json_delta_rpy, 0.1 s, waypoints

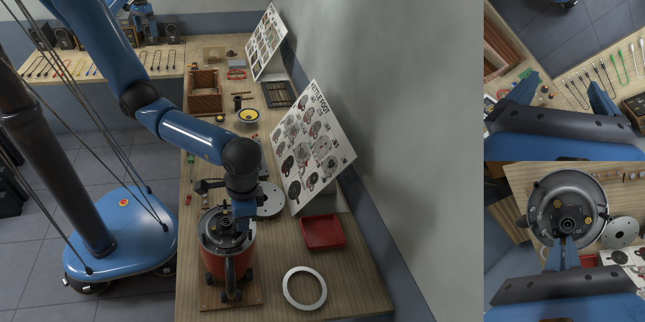R 128 -738 218, 0 0 -100, 58 81 0, 9. L 520 309 270, 0 0 -100, -16 99 0, 94. Base. Camera -160 -1034 841, 49 51 -70, 72 -70 0

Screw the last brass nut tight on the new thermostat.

{"right": {"position": {"x": -3.0, "y": -1.9, "z": -0.3}, "rotation": {"roll": 0.0, "pitch": 0.0, "yaw": -39.0}, "grip": 0.00}, "left": {"position": {"x": 0.2, "y": -0.4, "z": -0.1}, "rotation": {"roll": 0.0, "pitch": 0.0, "yaw": -0.5}}, "base": {"forward": 0.4, "left": 0.5, "turn_left": 0.0}}
